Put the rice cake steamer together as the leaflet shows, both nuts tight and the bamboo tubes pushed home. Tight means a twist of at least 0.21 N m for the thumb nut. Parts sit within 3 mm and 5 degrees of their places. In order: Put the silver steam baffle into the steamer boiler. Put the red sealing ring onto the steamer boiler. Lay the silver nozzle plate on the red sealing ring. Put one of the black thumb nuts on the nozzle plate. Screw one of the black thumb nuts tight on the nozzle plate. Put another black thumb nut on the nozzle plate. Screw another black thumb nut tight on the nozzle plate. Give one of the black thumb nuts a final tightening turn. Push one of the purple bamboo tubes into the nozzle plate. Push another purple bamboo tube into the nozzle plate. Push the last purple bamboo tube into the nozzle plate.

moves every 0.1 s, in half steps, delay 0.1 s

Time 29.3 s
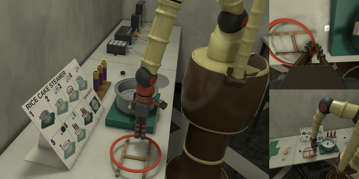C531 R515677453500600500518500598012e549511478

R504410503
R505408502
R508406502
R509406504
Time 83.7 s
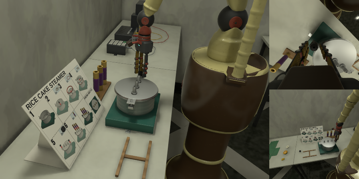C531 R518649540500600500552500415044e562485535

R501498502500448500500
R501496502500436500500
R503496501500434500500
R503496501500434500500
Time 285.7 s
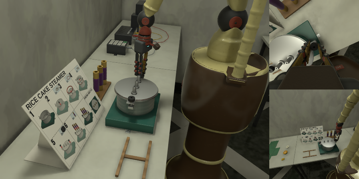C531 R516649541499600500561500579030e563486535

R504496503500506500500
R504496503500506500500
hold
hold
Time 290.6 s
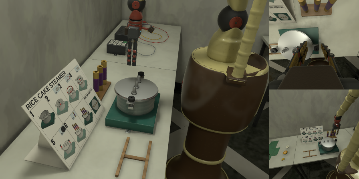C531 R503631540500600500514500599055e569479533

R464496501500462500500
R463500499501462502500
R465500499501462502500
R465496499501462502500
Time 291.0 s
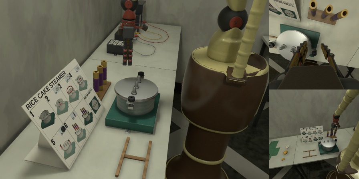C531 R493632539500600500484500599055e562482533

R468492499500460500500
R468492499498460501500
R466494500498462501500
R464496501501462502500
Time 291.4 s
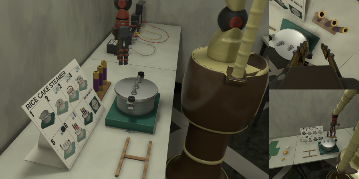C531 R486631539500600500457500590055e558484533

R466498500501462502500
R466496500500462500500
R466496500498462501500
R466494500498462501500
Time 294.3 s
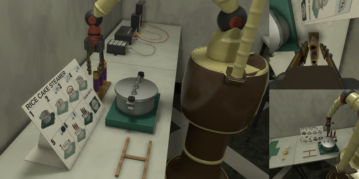C531 R455652536501600500401501516046e531508533

R503512501
hold
hold
hold
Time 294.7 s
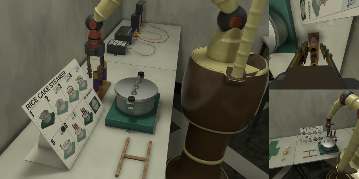C531 R456656536500600500401500516046e529510533

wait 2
R504498500500500500460
R504498500500500500460
R505496502498500501460
hold
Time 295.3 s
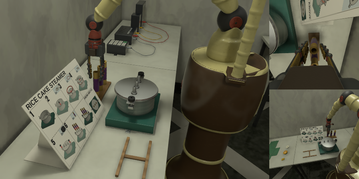C531 R456656536500600500401500516046e529510533

hold
R503498501501500502460
R500498500501500502465
R502498499500500500500
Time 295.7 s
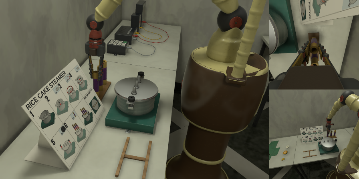C531 R456656536500600500401500517029e530510534

hold
hold
hold
R504498503
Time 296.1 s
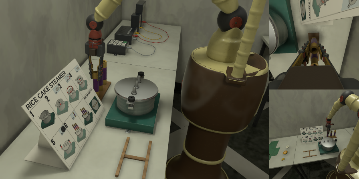C531 R456656536500600500401500517029e530510533

hold
hold
hold
R503488501
R504478500
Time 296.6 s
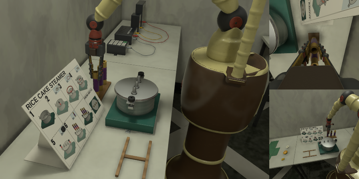C531 R456656536500600500401500517029e530510534

R504462498
R504450495
R503436496
R501428497
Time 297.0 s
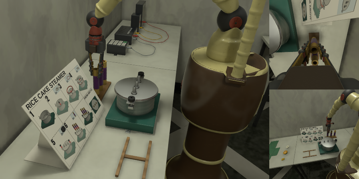C531 R456650535500600500401500517029e532506533

R503418496
R505410497
R513400500
R521394500
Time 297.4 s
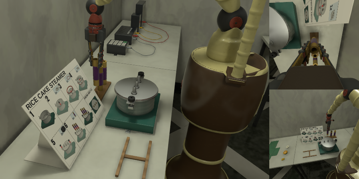C531 R457635534499600500401499517029e539497532

R528396496502500499500
R530400488
R539416476501500497500
R549434464
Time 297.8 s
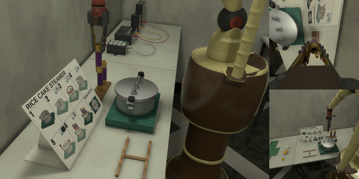C531 R461614533499600501401499517029e550486531

R566454450
R577468440
R585478434
R582482433
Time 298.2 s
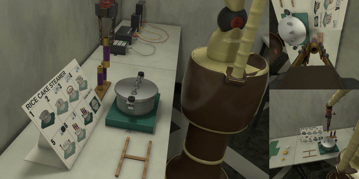C531 R473604523500600501401499517029e563478527

R579486432
R576488431
R573488438
R568488445
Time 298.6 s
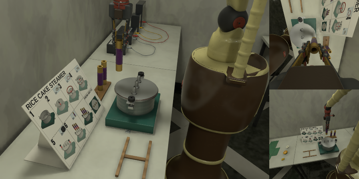C531 R489602509500600501401499517029e576473523

R561496453
R551504461
R542510468
R535512472
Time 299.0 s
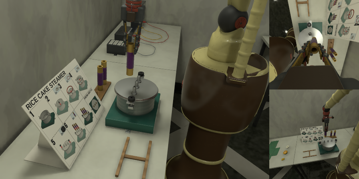C531 R501601499500600501401500517029e584470521

R527516478
R520520482
R515520490
R510514493
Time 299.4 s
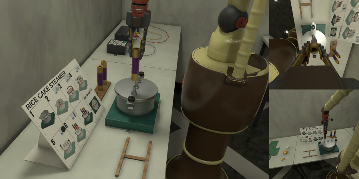C531 R506605494500600501401500516029e585470519

R505506497
hold
hold
hold
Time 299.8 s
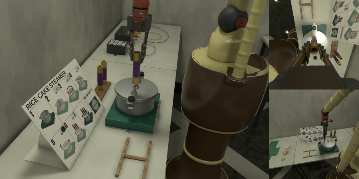C531 R507608493500600501401500517029e584471519

R501500502
R501504502
R499510503498500501500
R499512503
R500512504498500501500
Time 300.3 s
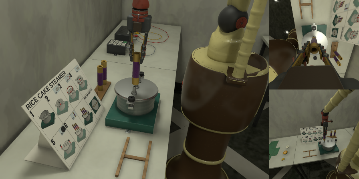C531 R506609493500600500401500516029e583471519

R502508504498500501500
hold
R504498503
hold
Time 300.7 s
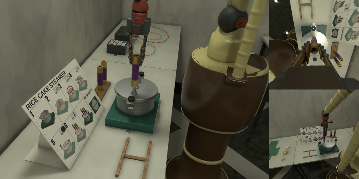C531 R506612493500600499401500516029e582472518

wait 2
R501498502
R502500504
R503500505
R505502504
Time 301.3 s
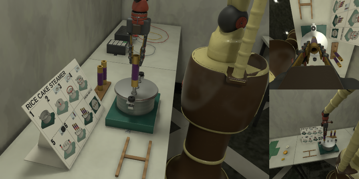C531 R506612493500600499401500516029e582472518

R504502503
R503504501
R503504501
R503506501
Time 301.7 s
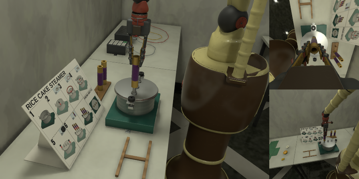C531 R506613494500600499401500516029e581473518

R503506501
R503506501
R503506501
R503508501
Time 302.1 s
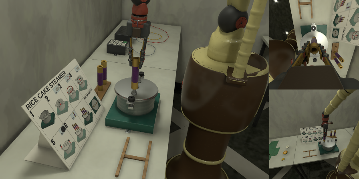C531 R506615493500600499401500516029e580473518

R503508501
R503506501
R504506503
R504506503
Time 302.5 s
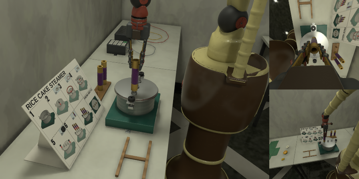C531 R506617493500600499401500516029e579474517

R504506503
R503504501
R503506501
R503506501
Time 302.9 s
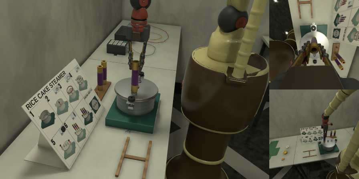C531 R506619493500600499401500516029e577475517

R501504502
R501502502
hold
R503496501
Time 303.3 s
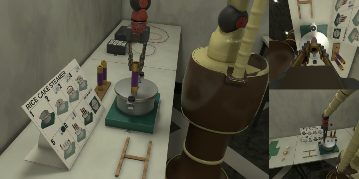C531 R506620493500600499401500516029e576475517

hold
hold
hold
hold
